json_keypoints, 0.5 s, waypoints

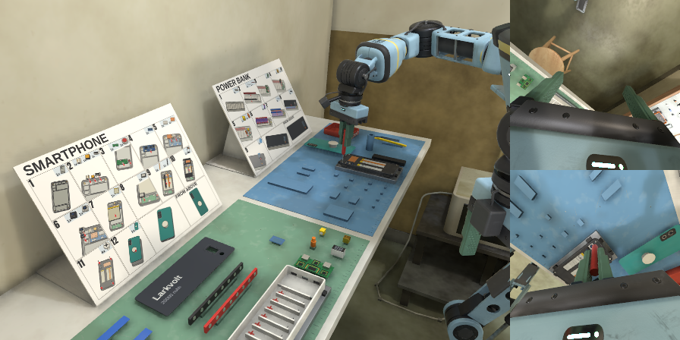R 458 -320 918, 1 0 -100, 69 -73 0, 11. L 289 390 1041, 0 0 -100, -25 97 0, 110. Base. Camera 530 855 1418, 15 -87 -46, -98 -17 0
{"right": {"points": [457.4, -320.5, 1037.6, 447.6, -308.8, 917.5, 469.1, -331.6, 917.6]}, "left": {"points": [289.9, 389.6, 1160.6, 272.9, 452.5, 1040.8, 306.1, 326.8, 1040.5]}, "base": [0.0, 0.0, 0.000]}

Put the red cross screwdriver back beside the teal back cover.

{"right": {"points": [456.2, -323.1, 1065.6, 448.6, -314.6, 945.5, 465.0, -331.9, 945.6]}, "left": {"points": [290.4, 389.0, 1160.8, 273.4, 452.0, 1041.0, 306.5, 326.3, 1040.7]}, "base": [0.0, -0.1, 0.000]}
